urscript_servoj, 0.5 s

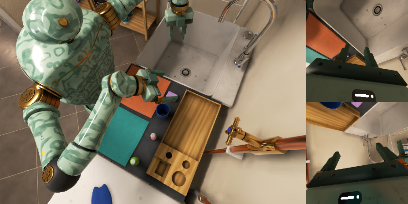R joints 119 31 -82 121 84 -71 72, 524 30 220, 59 59 -56, -74 67 -7, 110. L joints 123 67 -78 114 156 -129 43, 454 298 189, 10 -15 -98, 82 57 0, 45. Torso joints 202. Base. Camera 603 -226 745, -18 30 -94, 90 44 -3
servoj([2.0764, 0.5409, -1.4246, 2.1096, 1.4665, -1.2368, 1.2490]) # right
rq_move(0) # right
servoj([2.1550, 1.1690, -1.3645, 1.9934, 2.7293, -2.2446, 0.7458]) # left
rq_move(152) # left
set_torso([0.202])
set_base([0.000, 0.000, 0.0000])

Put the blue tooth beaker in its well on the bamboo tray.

servoj([2.1095, 0.4748, -1.4299, 2.0936, 1.8463, -1.6926, 1.7732]) # right
servoj([2.1591, 1.1685, -1.3645, 1.9918, 2.7333, -2.2477, 0.7478]) # left
set_torso([0.201])
set_base([0.000, 0.000, 0.0002])
